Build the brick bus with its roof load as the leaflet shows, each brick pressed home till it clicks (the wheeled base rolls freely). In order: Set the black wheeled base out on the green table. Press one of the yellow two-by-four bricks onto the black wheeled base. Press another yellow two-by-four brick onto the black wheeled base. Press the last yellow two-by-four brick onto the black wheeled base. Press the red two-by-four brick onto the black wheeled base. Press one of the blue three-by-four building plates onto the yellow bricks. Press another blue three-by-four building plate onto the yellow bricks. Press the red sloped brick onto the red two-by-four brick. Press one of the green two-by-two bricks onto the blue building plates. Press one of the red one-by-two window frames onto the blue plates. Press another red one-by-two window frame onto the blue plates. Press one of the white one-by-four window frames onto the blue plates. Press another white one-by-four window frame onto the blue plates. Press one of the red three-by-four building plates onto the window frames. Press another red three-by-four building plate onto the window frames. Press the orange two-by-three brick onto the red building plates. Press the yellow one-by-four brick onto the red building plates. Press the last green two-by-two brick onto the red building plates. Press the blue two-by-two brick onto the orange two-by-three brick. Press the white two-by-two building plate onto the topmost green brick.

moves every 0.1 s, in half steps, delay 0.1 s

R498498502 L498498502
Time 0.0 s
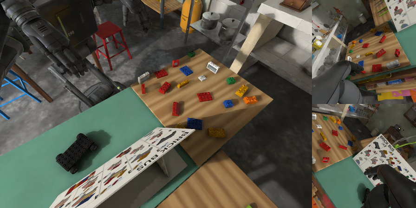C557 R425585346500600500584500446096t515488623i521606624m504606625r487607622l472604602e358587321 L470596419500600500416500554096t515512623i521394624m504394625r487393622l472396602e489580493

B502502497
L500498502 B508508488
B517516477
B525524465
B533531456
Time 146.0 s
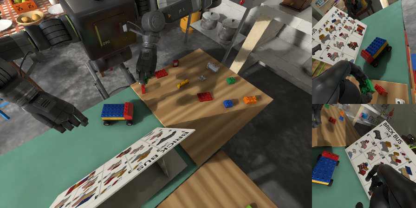C557 R429609304500600500594500467035t515512612i515581613m506543574r490540566l478539560e335580335 L478622359500600501521499598025t515473624i523433625m506433625r490458556l478458551e549567427

L420502412498474500500e414484381
L422506414498476500500e411488395
L424510418498478498500
L432514426498482498500
L443516437498488500500
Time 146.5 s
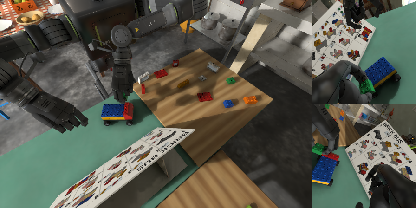C557 R429609303500600500594500467035t515512612i515581613m506543574r490540566l478539560e335580335 L457625337500600501501499600025t515473624i523433625m506433625r490457556l478458551e527565401

L458516452
L472516468e466530468
L485512483e481532479
L494504494e491524487
hold
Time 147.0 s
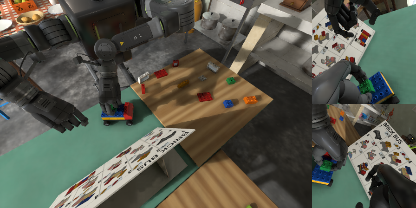C557 R429609304500600500594500467035t515512612i515581613m506543574r490540566l478539560e335579335 L450628329500600501499499600025t515473624i523433625m506433625r490457556l478458551e519571394

hold
hold
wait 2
L502498504
L502498506
hold
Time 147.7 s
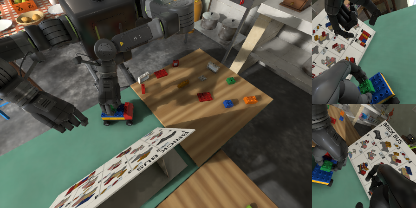C557 R429609304500600500594500467035t515512612i515581613m506543574r490540566l478539560e335580335 L450628329500600500499500600025t515473624i523433625m506433625r490457556l478458551e519572394

hold
hold
L500498504
L498500504498500500500e498514496
L498502504e500526494
L500508504e500528494
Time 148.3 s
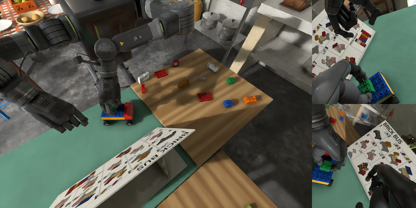C557 R429609304500600500594500467035t515512612i515581613m506543574r490540566l478539560e335580335 L450628330500600500499500600025t515473624i523433625m506433625r490457556l478458551e519573394

L502510504e500518496
L500510502e496510496
L500514502t503463484i499521493
L500522502
L502522502502500500500
